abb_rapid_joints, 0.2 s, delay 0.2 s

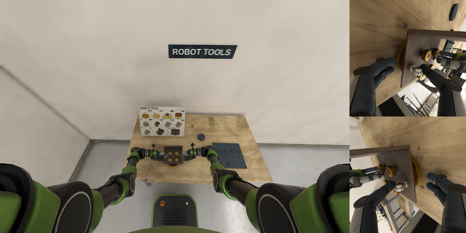R joints 7 14 37 82 -92 53, 446 -59 58, -2 71 -70, -4 -70 -71, 65, tips 0 -34 145, 12 48 147, -12 48 147. L joints 11 11 41 80 -93 53, 444 86 55, 2 -70 -72, 6 -72 70, 51, tips 0 34 145, 12 -33 147, -12 -37 147. Torso joints 844. Base. Head 0 52. Camera 111 0 1023, 62 0 -79, 0 -100 0
T_ROB_R: MoveAbsJ [7.4,14.0,36.7,82.1,-92.2,52.7], vmax, fine, tool0;
T_ROB_R: g_MoveTo 65.2;
T_ROB_R: Set_thumb [0.0,-34.4,145.4];
T_ROB_R: Set_index [11.5,48.1,147.0];
T_ROB_R: Set_middle [-11.5,47.8,147.1];
T_ROB_L: MoveAbsJ [11.4,11.3,41.0,80.4,-92.8,52.9], vmax, fine, tool0;
T_ROB_L: g_MoveTo 51.5;
T_ROB_L: Set_thumb [0.0,33.6,145.1];
T_ROB_L: Set_index [11.5,-33.3,146.6];
T_ROB_L: Set_middle [-11.5,-36.6,147.2];
Set_torso [844.2];
Set_base [0.0,0.0,0.0];
Set_head [0.0,51.6];

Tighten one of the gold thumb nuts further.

T_ROB_R: MoveAbsJ [12.3,11.2,45.0,79.6,-97.0,57.6], vmax, fine, tool0;
T_ROB_R: g_MoveTo 50.5;
T_ROB_R: Set_thumb [0.0,-33.8,145.5];
T_ROB_R: Set_index [11.5,34.1,147.0];
T_ROB_R: Set_middle [-11.5,33.8,147.1];
T_ROB_L: MoveAbsJ [16.4,8.8,49.1,77.9,-97.9,57.6], vmax, fine, tool0;
T_ROB_L: g_MoveTo 50.4;
T_ROB_L: Set_thumb [0.0,33.9,145.1];
T_ROB_L: Set_index [11.5,-33.4,146.5];
T_ROB_L: Set_middle [-11.5,-33.7,147.0];
Set_base [-0.3,0.2,0.0];
